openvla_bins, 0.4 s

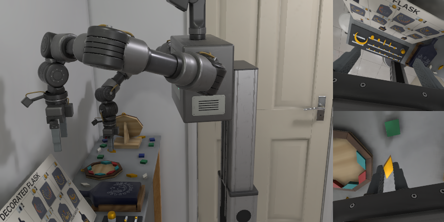R -285 191 1950, 2 96 29, 9 -29 95, 20. L -325 90 1165, 3 96 29, -10 -29 95, 110. Base. Camera 814, -3 -96 -29

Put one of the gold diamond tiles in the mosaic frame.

110 139 87 128 93 116 34 128 128 128 128 128 128 255 128 128 128
